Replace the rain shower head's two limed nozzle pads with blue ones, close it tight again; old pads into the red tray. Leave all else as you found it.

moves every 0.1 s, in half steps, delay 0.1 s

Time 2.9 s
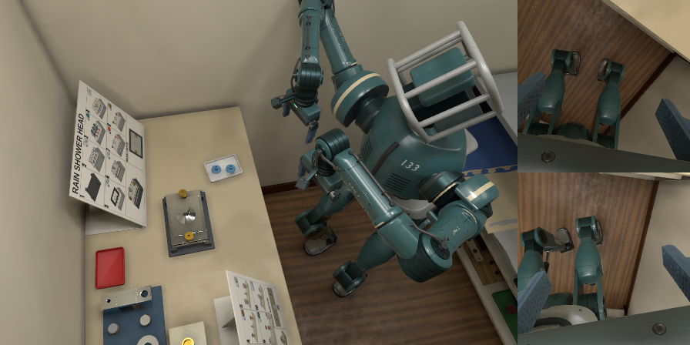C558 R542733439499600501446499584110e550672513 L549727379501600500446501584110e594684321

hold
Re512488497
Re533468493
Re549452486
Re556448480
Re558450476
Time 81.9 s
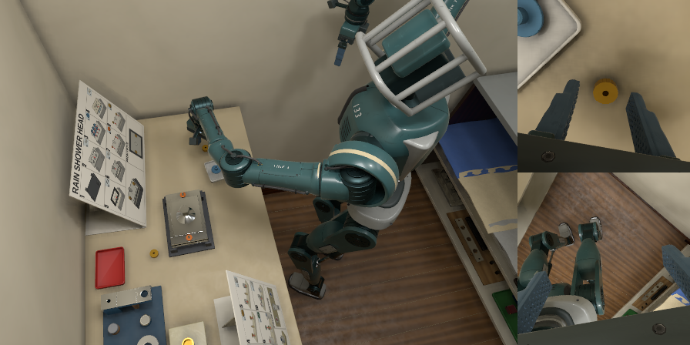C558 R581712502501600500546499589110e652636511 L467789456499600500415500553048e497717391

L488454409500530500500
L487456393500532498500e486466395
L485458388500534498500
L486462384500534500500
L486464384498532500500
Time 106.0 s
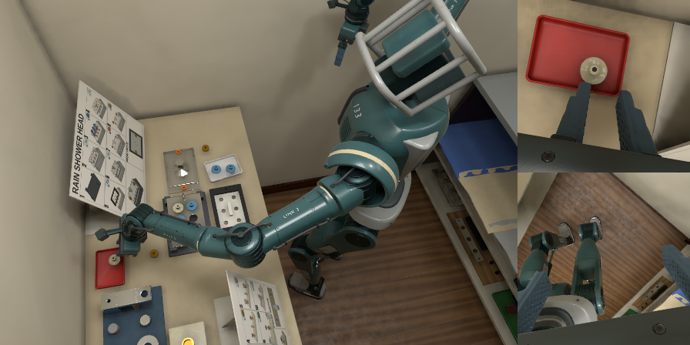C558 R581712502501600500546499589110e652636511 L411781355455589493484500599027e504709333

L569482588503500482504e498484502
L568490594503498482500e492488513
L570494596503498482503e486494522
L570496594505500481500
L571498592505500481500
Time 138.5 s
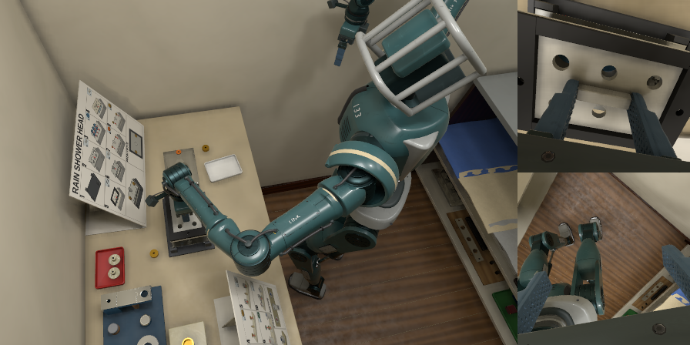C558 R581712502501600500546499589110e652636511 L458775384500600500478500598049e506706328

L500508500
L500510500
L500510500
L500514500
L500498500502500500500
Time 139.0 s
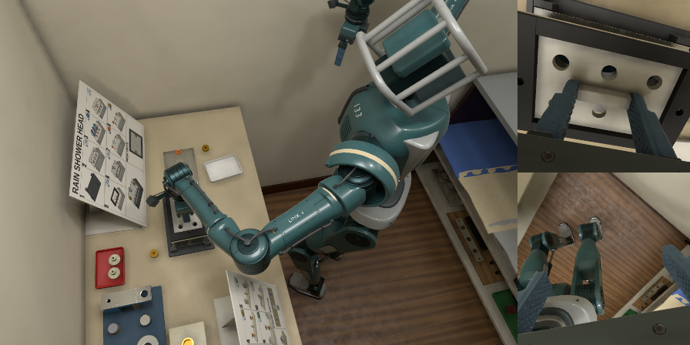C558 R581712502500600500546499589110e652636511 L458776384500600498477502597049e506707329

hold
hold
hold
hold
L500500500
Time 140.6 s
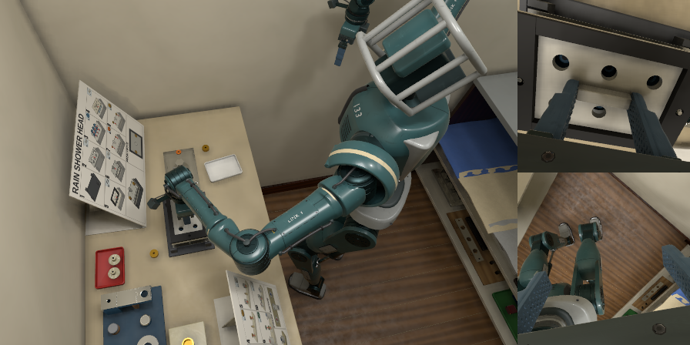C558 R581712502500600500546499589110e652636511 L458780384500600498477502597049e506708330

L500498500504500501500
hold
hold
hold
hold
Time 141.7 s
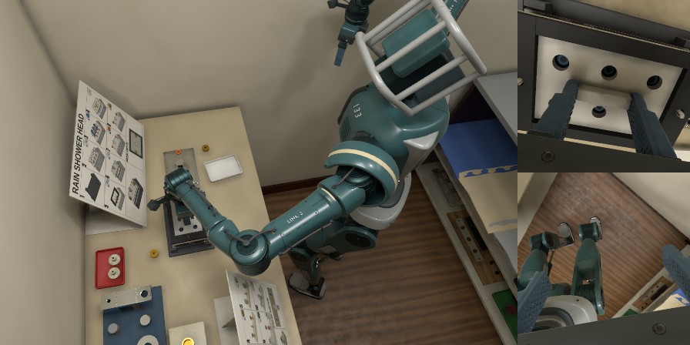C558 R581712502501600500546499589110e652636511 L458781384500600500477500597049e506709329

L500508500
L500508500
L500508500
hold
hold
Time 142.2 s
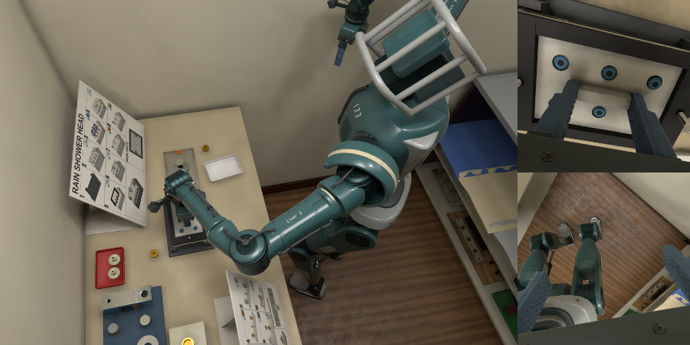C558 R581712502501600500546499589110e652636511 L458784384501600500477500597049e506710330

hold
L500500502500500500514
L500500500500500500511
hold
hold
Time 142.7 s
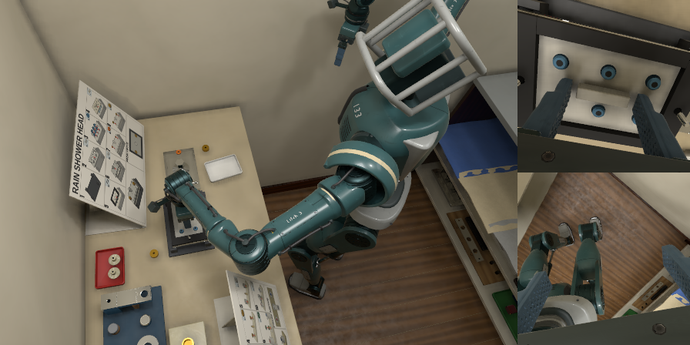C558 R581712502501600500546499589110e652636511 L458784384500600500477500597060e506710330

hold
hold
L502484500
L499468504
L495460519
L492464539500500500488
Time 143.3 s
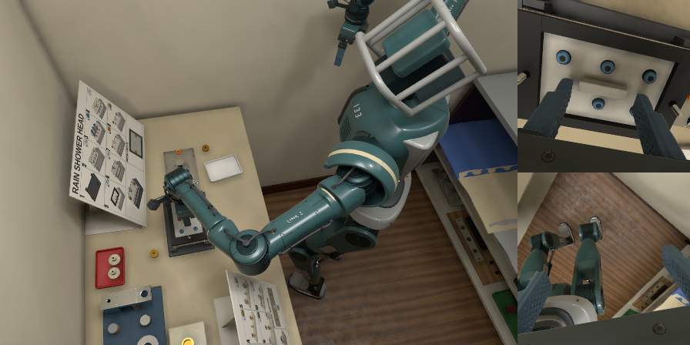C558 R581712502501600500546499589110e652636511 L458780385500600500477500597060e506709330

L485474569
L479488592
L477498608
L476500612e464508600
L476500612e469502605
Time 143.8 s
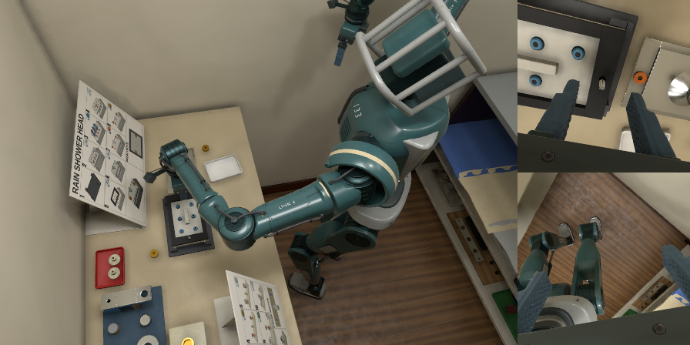C558 R581712502501600500546499589110e652636511 L453776406501600500477500597048e498710344

L477502608e477502608
L478506600
L482508588502498500500
L486514563
L492518537
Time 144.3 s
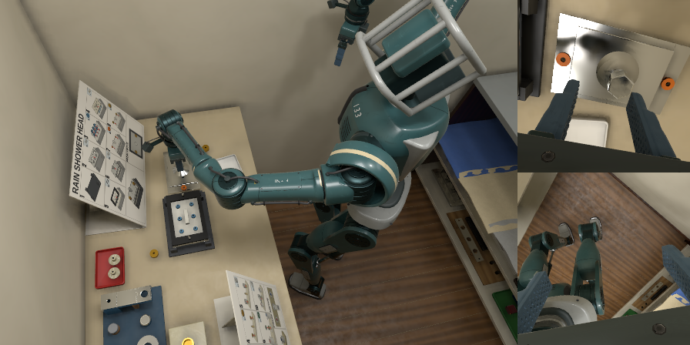C558 R581712502501600500546499589110e652636511 L447777432501600500476500597048e493711372

L496514515
hold
hold
hold
L496516499500500502495
L494532499
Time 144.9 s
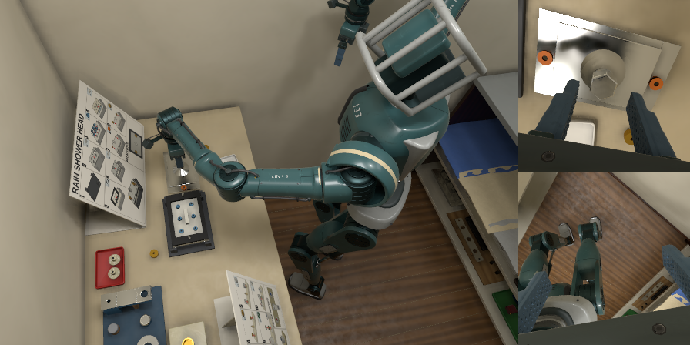C558 R581712502501600500546499589110e652636511 L446779435500600500476500597048e494713378

L496538499
L498532500
L500518500
L500506500
hold
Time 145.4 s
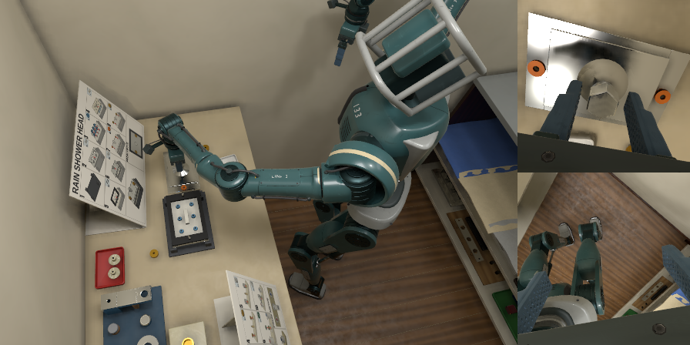C558 R581712502501600500546499589110e652636511 L446786435500600500476500597043e495716380

L500500500500500500460
L500500500500500500460
L500500500500500500463
hold
hold
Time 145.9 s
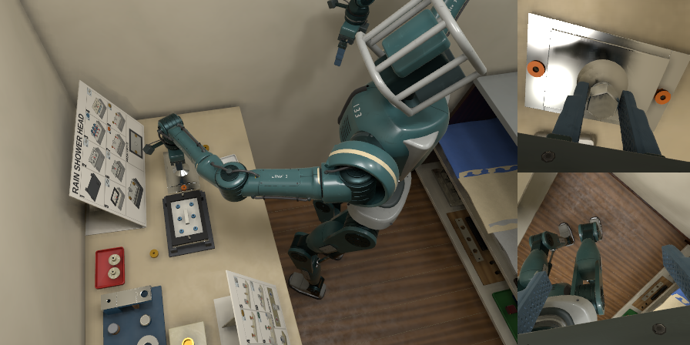C558 R581712502501600500546499589110e652636511 L446787435500600500476500597031e495716380

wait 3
L500488500
L500476500
L500458502500500500500
L500446500
L501436492e494466477
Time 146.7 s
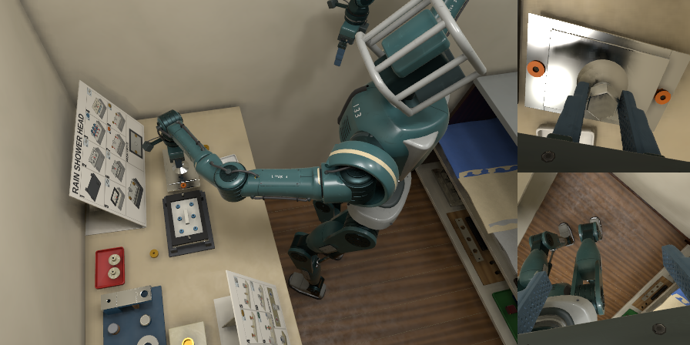C558 R581712502501600500546499589110e652636511 L446781435500600500476500597030e494715379

L503432478e491464466
L508440459e494470446
L513454441
L516470426
L517482416
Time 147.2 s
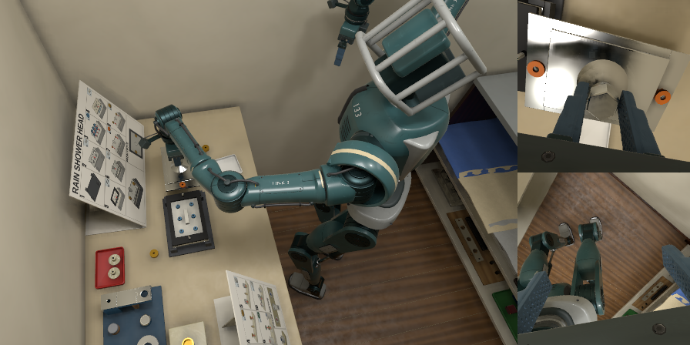C558 R581712502501600500546499589110e652636511 L448767425499600500476500597030e493707368

L518490412
L518492412
L518492412
L518492412
L517494418e529486432
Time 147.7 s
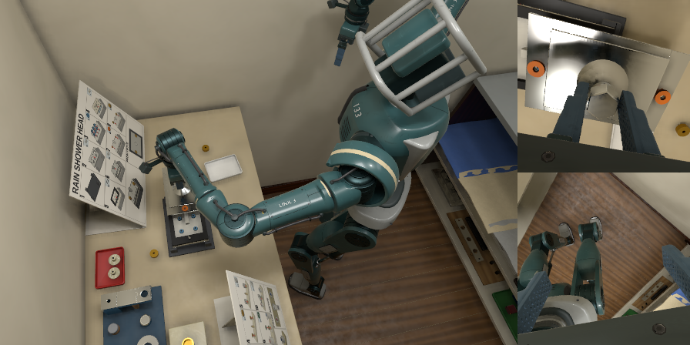C558 R581712502501600500546499589110e652636511 L452764402500600500476500597030e498706345

L516494426
L514498437
L510502451
L507508467
L503510480
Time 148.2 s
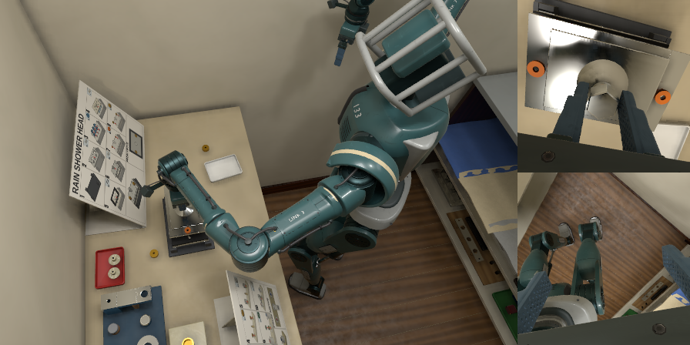C558 R581712502501600500546499589110e652636511 L456764386500600500476500597030e505704330

L501508492
L500502498
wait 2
L500500500
L500504500
L500508500
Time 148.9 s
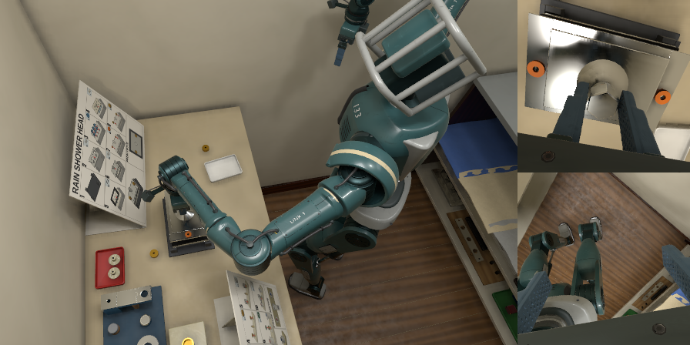C558 R581712502501600500546499589110e652636511 L456766384500600500476500597030e506704328

L500508500
L500508500
L502510500
L502512500
L500498500
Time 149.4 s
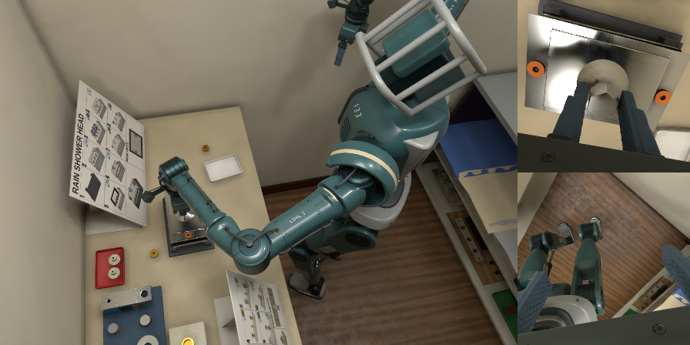C558 R581712502500600500546499589110e652636511 L456768384500600499476501597030e506705329

hold
hold
hold
hold
hold
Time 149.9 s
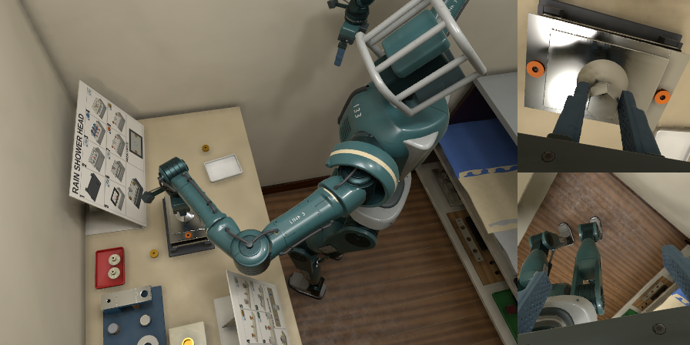C558 R581712502501600500546499589110e652636511 L456768384500600500476500597030e506705328

L502500500
hold
hold
L500500502
L498498500
hold
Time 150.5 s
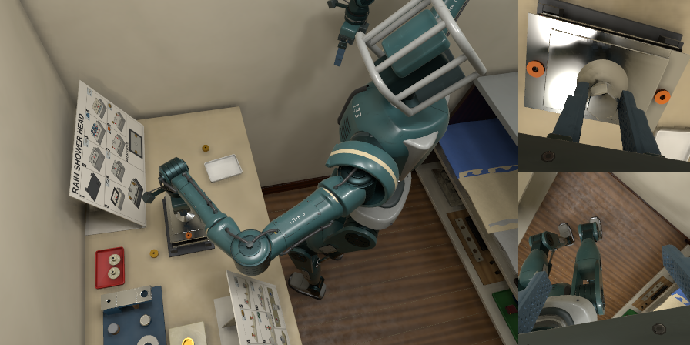C558 R581712502501600500546499589110e652636511 L457768384500600500476500597030e506705328

L498498498
hold
L500498498
L502498498
L504498501
L504498503
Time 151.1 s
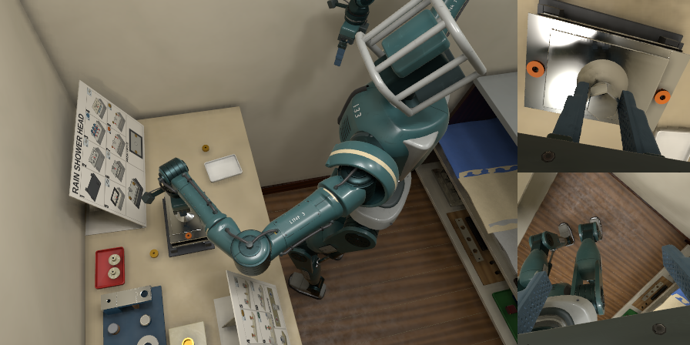C558 R581712502501600500546499589110e652636511 L456768384500600500476500597030e506705328

L500498502
L498498502500502500500
hold
L500496500500500500500
hold
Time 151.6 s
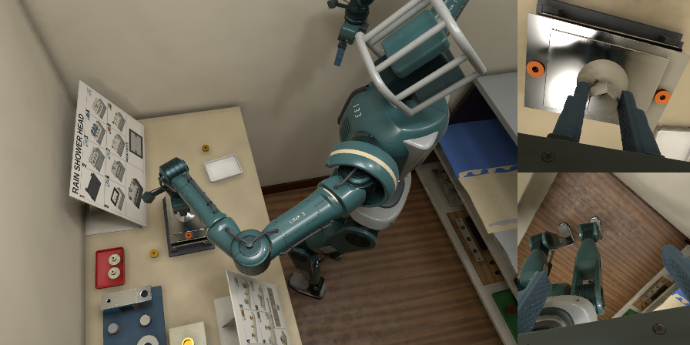C558 R581712502501600500546499589110e652636511 L457768384500600500477500597030e506705328

hold
hold
L500500500
L500506500
L500510500
L500510500
